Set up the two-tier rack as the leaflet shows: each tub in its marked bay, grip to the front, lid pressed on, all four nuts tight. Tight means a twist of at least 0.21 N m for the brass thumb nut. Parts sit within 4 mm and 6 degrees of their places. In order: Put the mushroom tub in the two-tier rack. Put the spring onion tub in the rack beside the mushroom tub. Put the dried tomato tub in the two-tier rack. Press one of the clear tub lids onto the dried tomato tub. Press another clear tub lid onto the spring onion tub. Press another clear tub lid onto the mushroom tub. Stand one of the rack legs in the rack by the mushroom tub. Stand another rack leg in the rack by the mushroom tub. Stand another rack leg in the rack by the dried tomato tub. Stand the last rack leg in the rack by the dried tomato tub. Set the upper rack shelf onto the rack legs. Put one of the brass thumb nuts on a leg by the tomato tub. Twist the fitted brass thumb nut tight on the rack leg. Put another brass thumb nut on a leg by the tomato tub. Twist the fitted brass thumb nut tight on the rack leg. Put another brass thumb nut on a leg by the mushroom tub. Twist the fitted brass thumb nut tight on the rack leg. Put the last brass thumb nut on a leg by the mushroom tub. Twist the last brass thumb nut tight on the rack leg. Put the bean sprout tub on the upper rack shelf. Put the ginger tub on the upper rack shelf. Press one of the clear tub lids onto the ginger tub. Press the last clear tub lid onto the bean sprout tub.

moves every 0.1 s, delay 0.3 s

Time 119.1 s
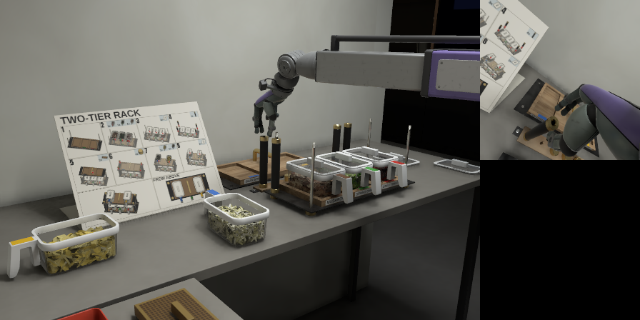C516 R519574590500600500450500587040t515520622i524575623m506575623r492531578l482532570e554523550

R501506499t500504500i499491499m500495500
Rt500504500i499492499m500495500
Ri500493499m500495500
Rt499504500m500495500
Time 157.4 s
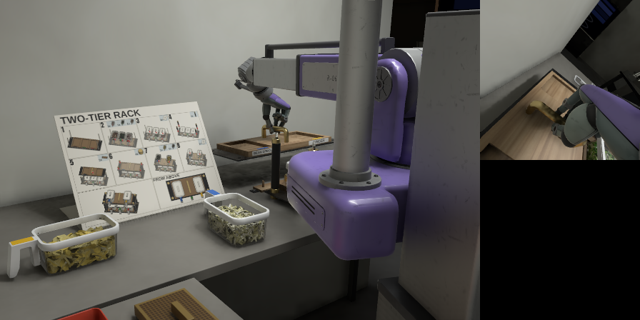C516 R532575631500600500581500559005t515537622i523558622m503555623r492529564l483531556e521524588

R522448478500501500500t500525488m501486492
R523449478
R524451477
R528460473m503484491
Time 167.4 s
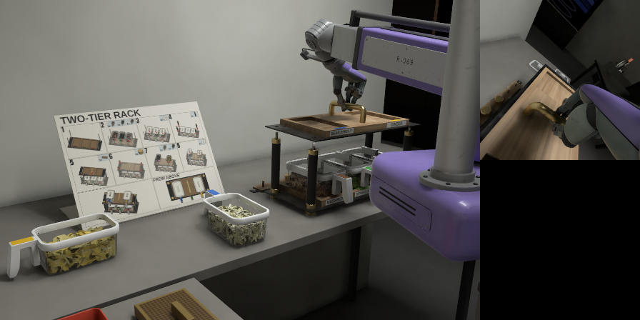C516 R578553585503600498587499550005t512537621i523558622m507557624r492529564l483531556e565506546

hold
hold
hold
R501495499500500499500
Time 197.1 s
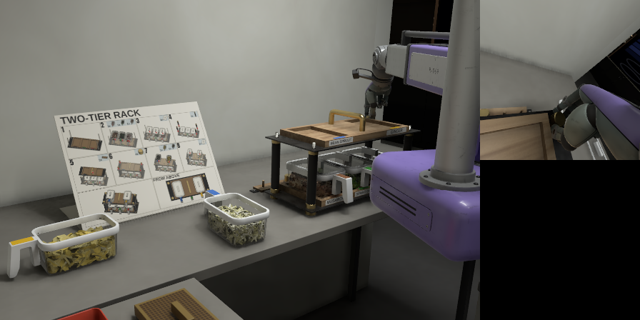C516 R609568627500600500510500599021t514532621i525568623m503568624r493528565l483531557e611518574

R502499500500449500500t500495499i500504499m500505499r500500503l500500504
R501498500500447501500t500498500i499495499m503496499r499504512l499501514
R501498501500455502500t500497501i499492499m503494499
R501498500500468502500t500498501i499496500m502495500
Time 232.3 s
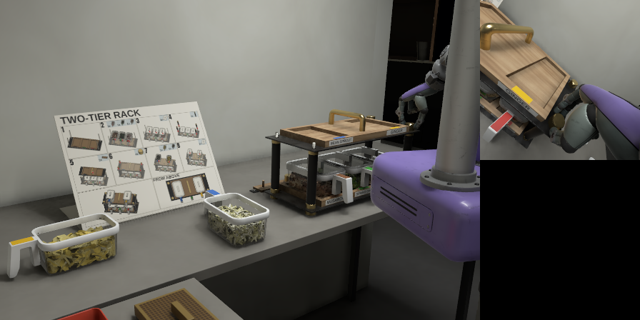C516 R631568597501600500429500571026t514527622i524567623m507570623r492530575l482531567e646518556

R502499497500502500500i500499500m500495500
R503499497500503500500t501507498i499496499m500496498
R503499497t502520493i498489497m499490495r500499496l501500498
R503499497500509500500t504531486i497482495m499483492l502499496
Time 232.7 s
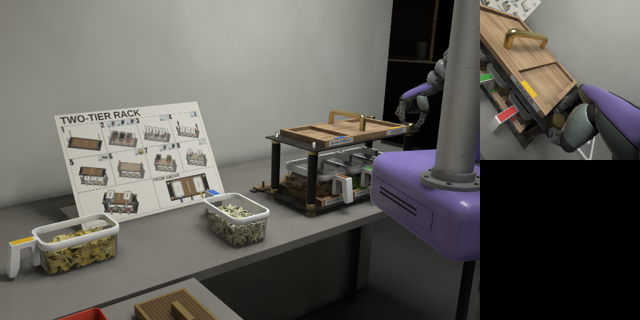C516 R631568597500600500424500565024t515527622i525565623m507567624r491531578l482532570e647518557

R502499497500521500500t504531485i497479494m499480491r500499496
R501499496500530500500r500499496l502500496
R501499497500534500500i496479494m499479491r500499496l502500496
R501499497500534499500t509528486r500499496
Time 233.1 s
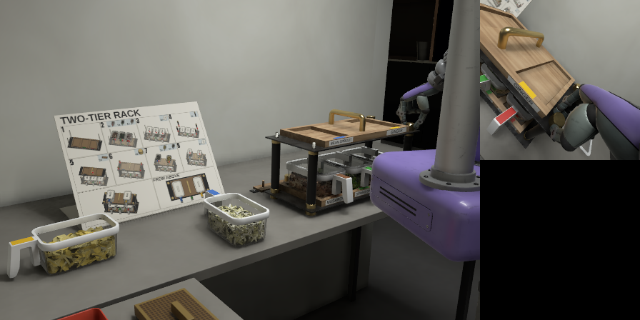C516 R631568597500600500434500575018t514533620i525565623m506568623r491531575l482531567e645518554

R501499498500534499500t512528486i496482494m498477490r500499496l501499496
R501499498501534499500
R502499498501535499500t515529485m498476489r500499496l500500497
R503498498500528499500i497486495m498475489r500499496l500500497
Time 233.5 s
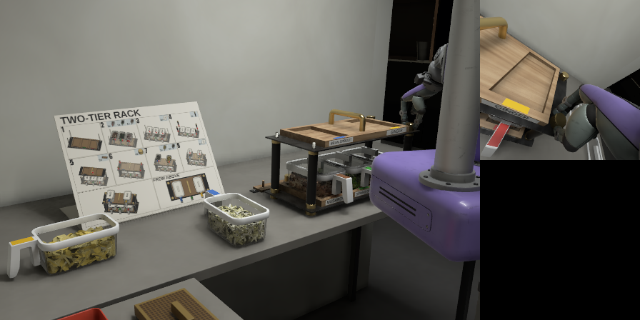C516 R630568596499600500476500597017t508534620i525563623m507569624r492529572l484531562e636518546

R504498498500515499500
Rt515528486r500500496l500501498
Rm496473488
R505498497500502500500t516529485r500500497
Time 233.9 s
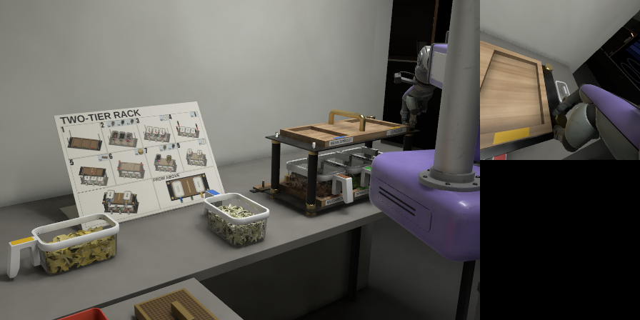C516 R629568596500600500510500599016t509534620i525560622m509570624r492528568l483530558e627518543

Rt513522490i497490497m497479492r500500498
R504498500500501500500t503507498i498496499m502492498r500499500
R505499501500499500500t495498500i499499500m505501500r500500501
R505499502500498499500i499500500m504502500
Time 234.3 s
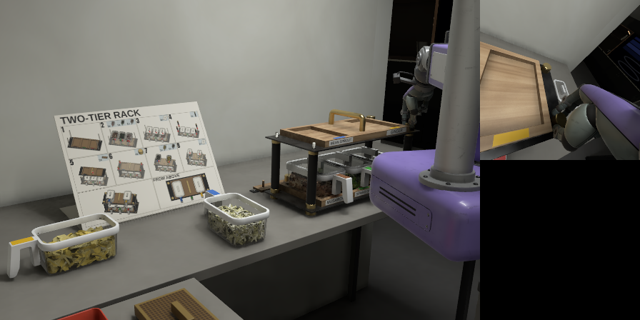C516 R629568596500600501511499599015t514536620i526561622m504570624r492528565l483531557e627518543

R504499503500494499500t496499500i499500500l500499500
R504499503500478500500t498500499i499501499m501501499
R503499501499460500500t499499499i500501500m501503500
R502499501500450500500t501495500i499505500m499504500r500500503l500500502
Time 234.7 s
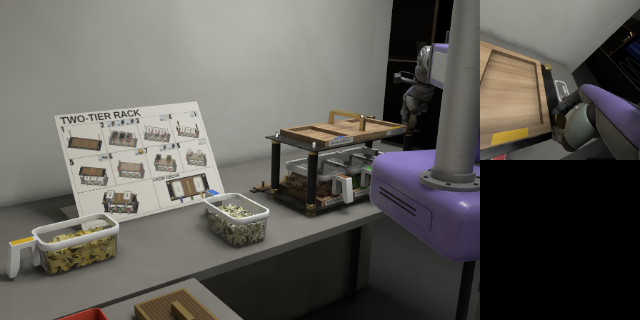C516 R630568597500600500506500600022t510531621i526563623m509572624r492528566l483531557e628518544

R502499501500449501500t505498501i497503500m497496499r499503512l499502514
R501499500500463502500t505498501m497492499
R501499500500481501500i499502500m498493499
R501499498i500503501m500495500l500501504
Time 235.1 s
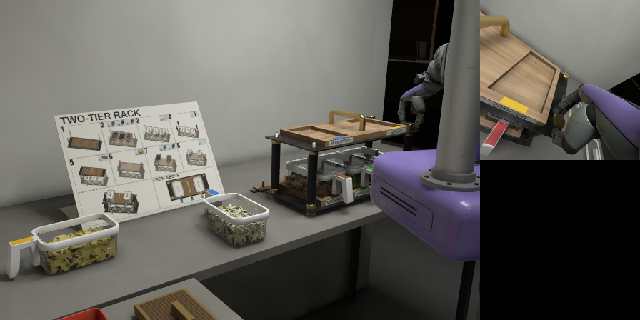C516 R630568597501600500446501584029t511527621i525567623m508574624r492528570l483530560e642518552

R501499498500500501500m500495500
R501499498500502501500t500499500i500502500m500498500
R502499497500503500500t501512497i499494499m500494498r500499497l501500499
R502499497500503500500t503525491i498486497m499488494r501499496l501499496
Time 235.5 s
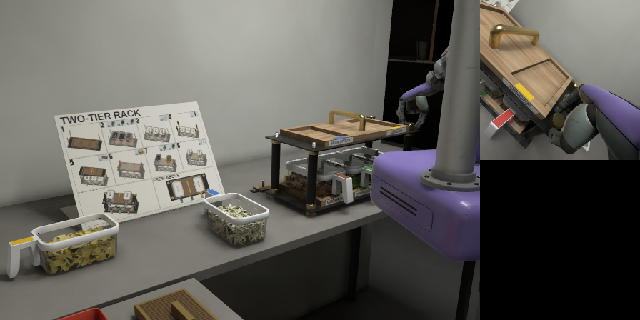C516 R631568597500600500433500574027t515526622i524570623m506567623r491531579l482532570e645518555

R502499497500504500500t504533485i498482495m499482491l502499496
R501499497500513500500m499481491r500499496l502499496
R501499497500522500500i498482495m500480492r500499496l502500496
R500499497500528500500r500499496l501499496
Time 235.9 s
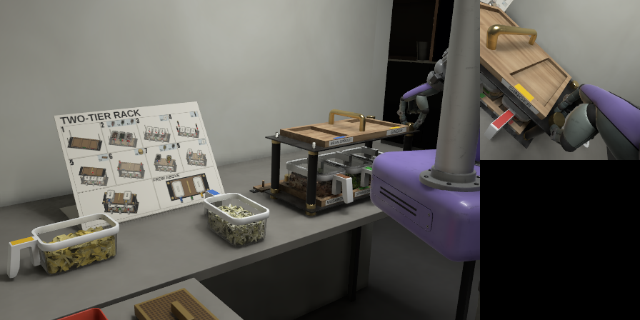C516 R631568597500600500436500577019t515533620i523567623m506567623r492531576l483531567e645518553

R500499497500529499500m500479491r500499496l501499496
R500499498500529499500t509527487i497484496r500499496l500499496
R501499498500529499500t511527487m498476490r500499496
R501499498500529499500t514527487i497486496r500499496l500500498
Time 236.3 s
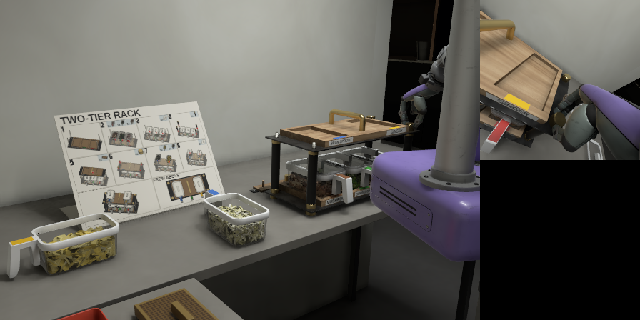C516 R630568596499600500466500594018t510534620i525565622m508569624r492529572l484530562e638518547

R501499498500528499500t516527486m496475489r500499496l500501498
R502499497500519500500t519527486r500500496
Rt519528486m494473488l500501499
hold
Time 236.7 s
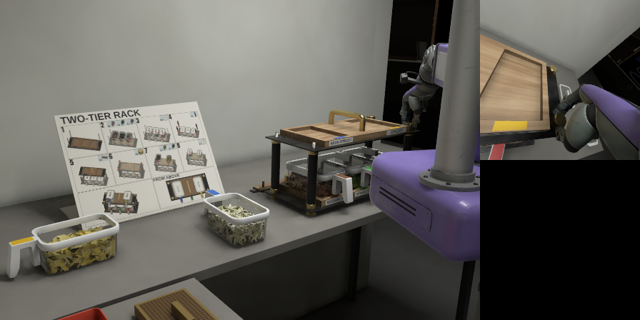C516 R629568596499600500505500600017t506535619i525562622m511570624r492528568l484530559e629518543

R504499498500501499500t516528485m494472487r500500497
hold
Rt512526486
R505499499500500499500t507514494i498494498m497485495r500500499
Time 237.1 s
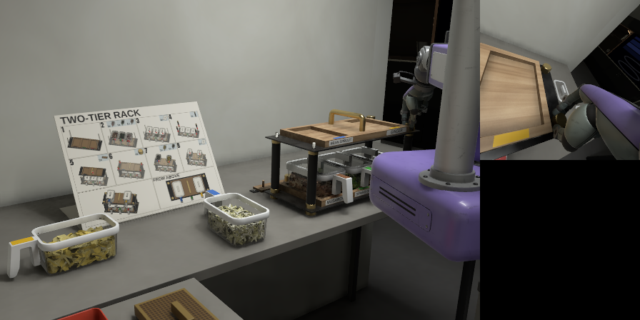C516 R629568596499600501511499599016t514535620i525562622m509571624r492528566l483531557e627518543

R505499502500497499500t499500500i500499500m499500500r500500501
R505499503500496500500t499500500i500501500m500501500
R505498503t499500500
R504495502500500500500i499501500m500502500
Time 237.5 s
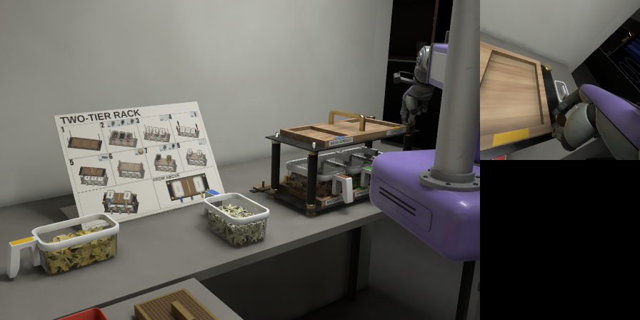C516 R629568596500600501507499600017t514534620i525562622m509571624r492528565l483531557e628518543

R502489501t499502499m500502500
R498480501500501500500t499500498i500504500m500505500
R492471502500503500500t500493499i500510500m499506499r500500503l499501504
R479471505500508500500t500490501i499511501m498504499r499502509l499500508
